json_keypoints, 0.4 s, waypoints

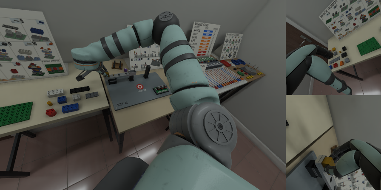R 574 -294 892, -16 -47 -87, 93 -35 2, 15, tips 13 25 104, 17 53 106, 4 53 105. L 492 253 1102, 0 0 -100, -100 0 0, 81, tips 13 10 103, 18 -89 104, 3 -90 105. Base. Head -49 41. Camera 175 -63 1261, 32 -57 -75, -73 -65 19
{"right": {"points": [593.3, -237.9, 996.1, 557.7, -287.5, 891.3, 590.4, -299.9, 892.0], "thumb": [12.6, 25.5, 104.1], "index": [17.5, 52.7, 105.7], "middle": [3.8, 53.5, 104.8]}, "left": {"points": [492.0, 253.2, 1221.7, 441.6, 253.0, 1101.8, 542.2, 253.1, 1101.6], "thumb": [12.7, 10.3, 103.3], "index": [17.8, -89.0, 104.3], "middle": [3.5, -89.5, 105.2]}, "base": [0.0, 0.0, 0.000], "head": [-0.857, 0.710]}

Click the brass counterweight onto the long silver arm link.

{"right": {"points": [593.4, -237.9, 988.1, 564.2, -290.0, 883.5, 583.9, -297.5, 883.8], "thumb": [14.7, 41.5, 98.5], "index": [16.9, 40.9, 101.7], "middle": [4.1, 48.7, 103.1]}, "left": {"points": [492.7, 252.7, 1221.3, 442.2, 252.5, 1101.4, 542.8, 252.6, 1101.2]}, "base": [0.1, 0.6, 0.000], "head": [-0.853, 0.709]}
